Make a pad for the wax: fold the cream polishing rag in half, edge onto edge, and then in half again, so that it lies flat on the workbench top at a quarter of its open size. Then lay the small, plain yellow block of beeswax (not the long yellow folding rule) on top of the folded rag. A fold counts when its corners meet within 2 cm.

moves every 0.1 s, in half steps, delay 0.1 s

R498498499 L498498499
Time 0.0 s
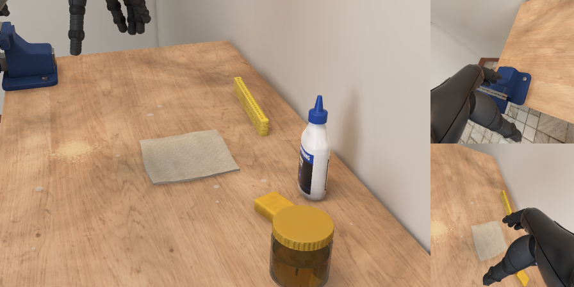C529 R456568448500600500549500587096t515488623i521606624m504606625r487607622l472604602e424551358 L374585532500600500451500413096t515512623i521394624m504394625r487393622l472396602e289556536

R508512502500494500500t500506501i500494501m500494500r500494500l500496502
R524536503500482500500t500511501i500489501m500488500r500488500l500491504
R541560504500472500500t500511501i500488501m500488500r500488500
R551576505500466500500t500512500i500488500m500488500r500488500l500496502
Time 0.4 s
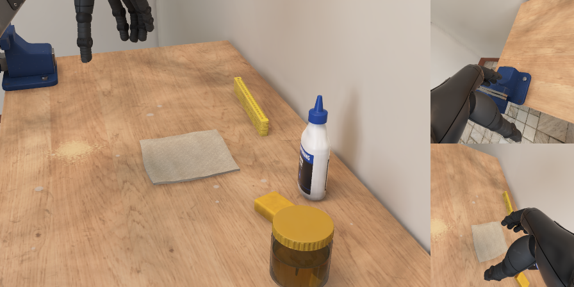C529 R460575448500600500540500592082t515498624i521594626m504595625r488595622l472596606e427557359 L374585532500600500451500413096t515512623i521394624m504394625r487393622l472396602e289556536

R555582506500462500500t500512500i500489500m500488500r500488500l501494503
R555582506501462498500t500512500i500490500m500488500r500488500l501489503 L496498501
R555582506501460498500t500512500i500489500m500488500r500488500l500485502
R555582506501462498500t500511500i500489500m500488500r500488500l500487500
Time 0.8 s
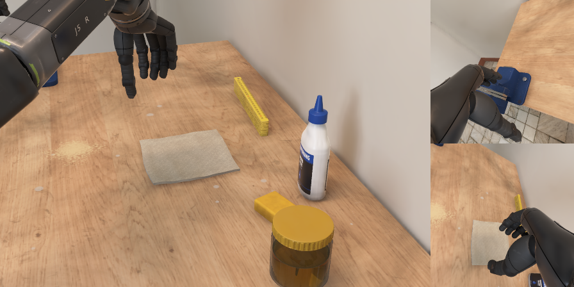C529 R470589449500600500519500598056t515511624i521582626m504582625r488582622l473587609e430563362 L375585532500600500451500413096t515512623i521394624m504394625r487393622l472396602e289556536

R555584506500462500500t500510500i500488500m500488500r500488500l500489500
R553584505498462499500t500509500i500489500m500489500r500493500l500488500
R547580504499464498500t500509500i500494500m500495500r500495500l500495500
R541576504501466498500t500503500i500496500m500497500r500496500l500495500
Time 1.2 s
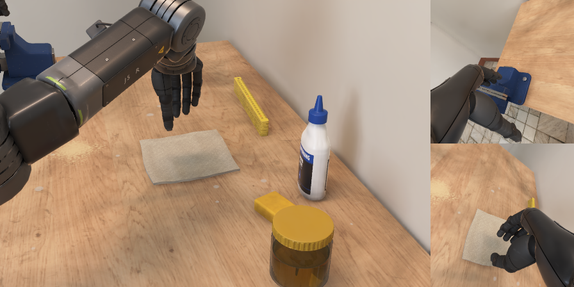C529 R482608451499600500490500600027t515525625i521567626m504567625r488569622l472570609e437577372 L375585532500600500451500413096t515512623i521394624m504394625r487393622l472396602e289556536

R532568503501470498500l500498500
R526560504501474498500t501506498i500495499m500497499
R518542501499482498500t500502500i500500499m500499500
Rt500501500i500501500
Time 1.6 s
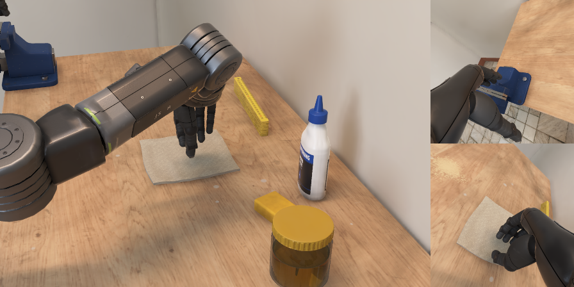C529 R488620451500600500473500596020t516529624i521563625m504565625r488566622l472568609e440585381 L375585532500600500451500413096t515512623i521394624m504394625r487393622l472396602e289556536

R498502499500496500500
R496496499
R496496499500500500500
R498500499
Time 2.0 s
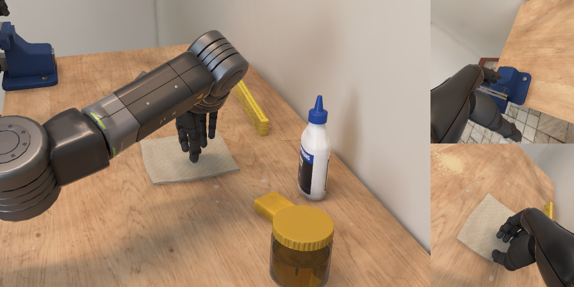C529 R488620451500600500472500596022t515528624i521565626m504565625r488566622l472568609e440586382 L374585532500600500451500413096t515512623i521394624m504394625r487393622l472396602e289556536

R496514499
R494528498500502500500
R494534498500504500500
R495530496501504498500
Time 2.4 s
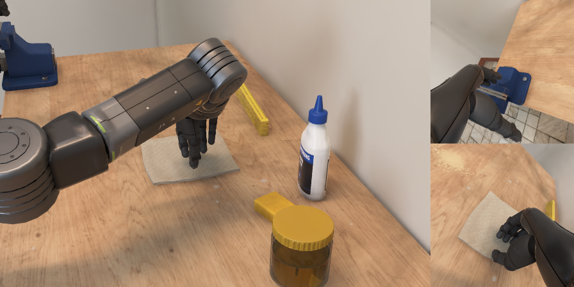C529 R488625451500600500473500596022t515528624i521565626m504565625r488566622l472568609e439586381 L374585532500600500451500413096t515512623i521394624m504394625r487393622l472396602e289556536

R497520497
R496510499
R496504501
R496504501
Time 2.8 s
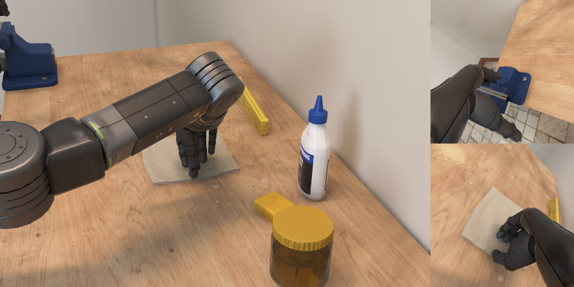C529 R488628451500600500474500597022t515528624i521565626m504565625r488566622l472568609e439586379 L374585532500600500451500413096t515512623i521394624m504394625r487393622l472396602e289556536

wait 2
Ri500499500m500499500r500499500l500499500
R498500499t500504500i500495500m500495500r500495500l500495500
R498502499i500495500m500495500r500495500
Rt500504500i500494500m500495500r500495500l500495500
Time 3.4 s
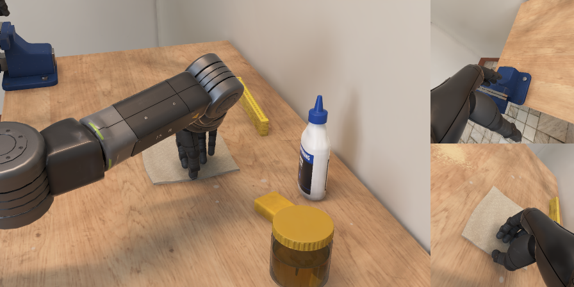C529 R488629451500600500474500597020t515529624i521564626m504563625r488564622l472566609e439586379 L374585532500600500451500413096t515512623i521394624m504394625r487393622l472396602e289556536

R497504497t500504500i500494500m500495500r500495500l500495500
Rt500504500i500494500m500495500r500495500l500495500
Rt500504500i500494500m500495500r500494500l500494500
R498504499t500504500i500493500m500495500r500494500l501495500
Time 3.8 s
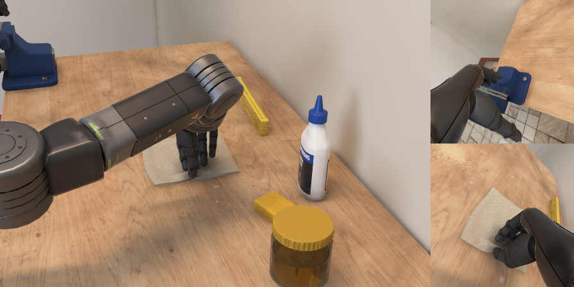C529 R488629451500600500474500597008t515534624i521556626m504557626r488557622l472559609e439586379 L374585532500600500451500413096t515512623i521394624m504394625r487393622l472396602e289556536

Rt500505500i500493499m500494500r500494500l501494500
Rt500505500i500493498m500494500r500494500l500494500
Rm500494499l500495500
Rt501519493i499488495m500494497
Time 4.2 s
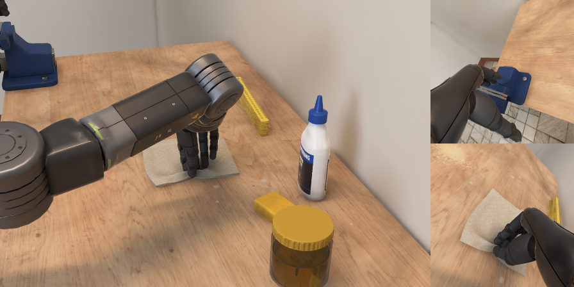C529 R488629451500600501474500597001t515535625i521552626m504551626r487549622l472551609e439587379 L374585532500600500451500413096t515512623i521394624m504394625r487393622l472396602e289556536

R499504498t504534484i497480491m501490494
Rt506544475i496474487m501488492
hold
Rm500488493
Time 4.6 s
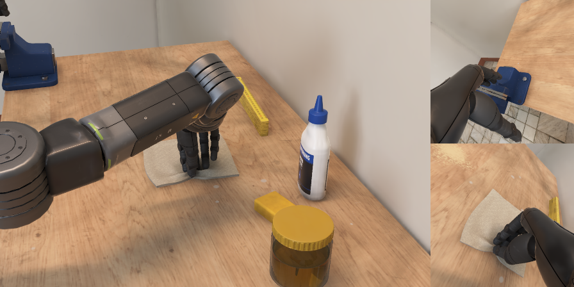C529 R488629451500600500474500597000t516537625i522550626m507550626r487547622l472549609e439587379 L374585532500600500451500413096t515512623i521394624m504394625r487393622l472396602e289556536

hold
hold
hold
hold
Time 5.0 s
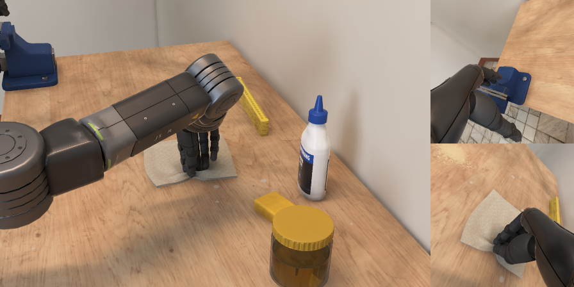C529 R488629451500600500474500597000t516538625i522550626m503545623r487547622l472549609e439587379 L374585532500600500451500413096t515512623i521394624m504394625r487393622l472396602e289556536

R498496499t505544475m502492496
R497484503
R496470507
R493456515498502499500m501490494
R494450521496502499500
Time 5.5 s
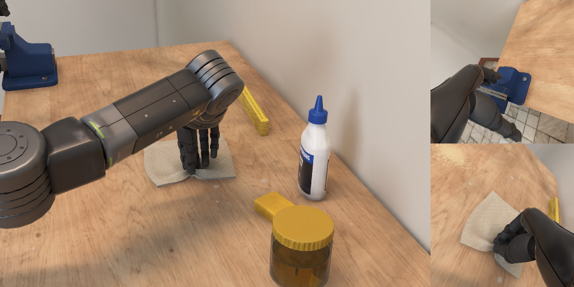C529 R488626452500600500474500597000t517538625i522551626m505546624r487547622l472549609e439586381 L375585532500600500451500413096t515512623i521394624m504394625r487393622l472396602e289556536

R491452529492504498500
R491460537490504497500
R491474545488504498500
R489486549488504498500
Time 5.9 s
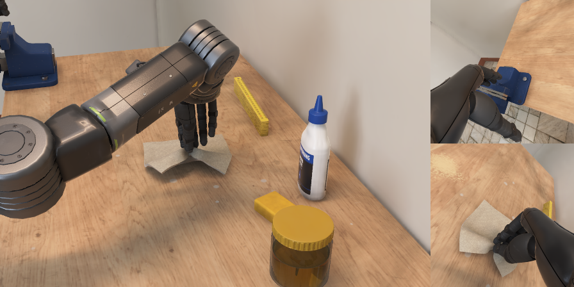C529 R486618458501600495476505597000t517538625i522551626m504546624r487547622l472549609e441588388 L374585532500600500451500413096t515512623i521394624m504394625r487393622l472396602e289556536

R489498551489504497500
R487508548489504497500m501490495
R489514543490502497500
R492518535490502497500
